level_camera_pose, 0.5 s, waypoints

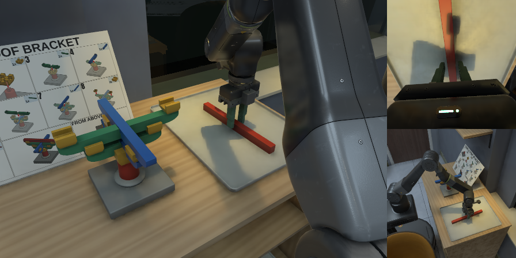R 132 458 698, 0 100 0, 80 0 60, 32. Base. Camera 488, 1 57 82, 100 -2 0
R533614424500600500580500560032 B500500500

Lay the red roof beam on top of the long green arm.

R533615424500600500580500560009
